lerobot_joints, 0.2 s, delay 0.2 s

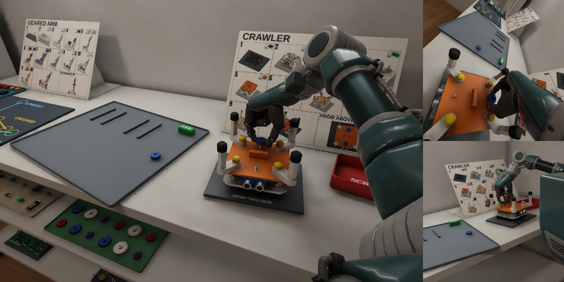R joints 86 23 -69 70 108 -82 -48, 593 18 86, 0 0 -100, -7 100 0, 10, tips 15 29 124, 15 64 125, 6 45 63, -10 42 56, -21 41 51. Torso joints 554. Camera 171 -230 377, 62 59 -53, 68 -73 -1
{"j1.pos": 86.4, "j2.pos": 23.5, "j3.pos": -68.9, "j4.pos": 69.7, "j5.pos": 107.6, "j6.pos": -82.4, "j7.pos": -47.7, "grip.pos": 11, "thumb_x.pos": 15.0, "thumb_y.pos": 29.2, "thumb_z.pos": 124.3, "index_x.pos": 15.1, "index_y.pos": 64.4, "index_z.pos": 124.7, "middle_x.pos": 6.3, "middle_y.pos": 44.8, "middle_z.pos": 62.6, "ring_x.pos": -9.9, "ring_y.pos": 42.1, "ring_z.pos": 56.4, "little_x.pos": -21.4, "little_y.pos": 41.0, "little_z.pos": 51.2, "t1.pos": 553.8}

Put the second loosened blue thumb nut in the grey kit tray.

{"j1.pos": 86.5, "j2.pos": 23.5, "j3.pos": -68.8, "j4.pos": 69.7, "j5.pos": 107.6, "j6.pos": -82.6, "j7.pos": -47.6, "grip.pos": 0, "thumb_x.pos": 16.5, "thumb_y.pos": 45.0, "thumb_z.pos": 119.4, "index_x.pos": 17.2, "index_y.pos": 50.8, "index_z.pos": 120.4, "middle_x.pos": 6.3, "middle_y.pos": 44.8, "middle_z.pos": 63.0, "ring_x.pos": -10.2, "ring_y.pos": 41.6, "ring_z.pos": 56.6, "little_x.pos": -21.0, "little_y.pos": 40.4, "little_z.pos": 51.4, "t1.pos": 553.7}
